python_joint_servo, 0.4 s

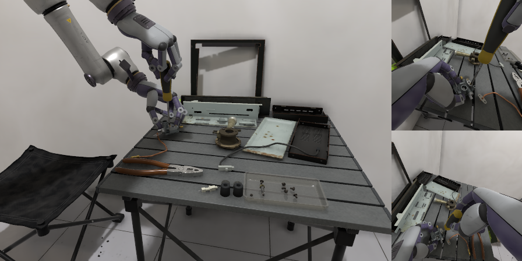R joints -28 79 69 109 -60 -25, 566 21 182, 28 13 -95, 32 -95 -3, 14, tips 14 35 136, 24 69 138, 6 63 137, -11 28 71. L joints 17 95 62 -112 -35 83, 601 62 23, -30 -55 -78, -88 48 0, 30, tips 17 -29 136, 24 -73 137, 6 -79 137, -11 -28 70. Camera 145 -487 320, 66 63 -40, 69 -72 -1
right.servo_j([-0.493, 1.374, 1.205, 1.901, -1.049, -0.439])
right.gripper.move(0.014)
right.move_thumb(0.014, 0.035, 0.136)
right.move_index(0.024, 0.069, 0.138)
right.move_middle(0.006, 0.063, 0.137)
right.move_ring(-0.011, 0.028, 0.071)
left.servo_j([0.297, 1.652, 1.074, -1.950, -0.606, 1.451])
left.gripper.move(0.030)
left.move_thumb(0.017, -0.029, 0.136)
left.move_index(0.024, -0.073, 0.137)
left.move_middle(0.006, -0.079, 0.137)
left.move_ring(-0.011, -0.028, 0.070)

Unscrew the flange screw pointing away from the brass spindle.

right.servo_j([-0.448, 1.250, 1.583, 1.147, -0.679, -0.435])
right.gripper.move(0.000)
right.move_thumb(0.018, 0.059, 0.128)
right.move_index(0.023, 0.048, 0.131)
right.move_middle(0.005, 0.059, 0.136)
right.move_ring(-0.011, 0.027, 0.071)
left.servo_j([0.298, 1.663, 1.066, -1.950, -0.605, 1.446])
left.gripper.move(0.015)
left.move_thumb(0.013, -0.049, 0.130)
left.move_index(0.025, -0.068, 0.136)
left.move_middle(0.004, -0.062, 0.131)
left.move_ring(-0.011, -0.028, 0.071)
